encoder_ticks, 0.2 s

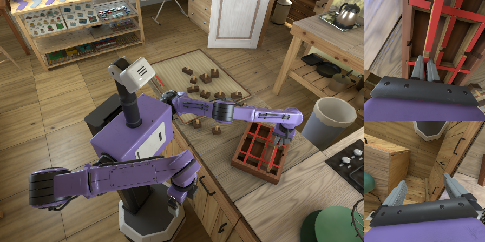R joints 170 31 41 106 4 -107 77, 392 -160 337, 0 0 -100, 0 100 0, 94. L joints 113 -6 -54 61 79 -89 78, 602 443 95, 0 0 -100, -100 -7 0, 11. Torso joints 760. Base. Camera 551 -412 1067, -36 56 -75, 84 54 0
3981,2402,2518,3252,2094,833,2926,94,3328,1979,1437,2744,2944,1037,2933,11,760,0,0,2048

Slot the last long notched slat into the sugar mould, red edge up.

3982,2403,2518,3252,2094,833,2926,94,3325,1979,1439,2744,2944,1041,2930,0,760,0,0,2048
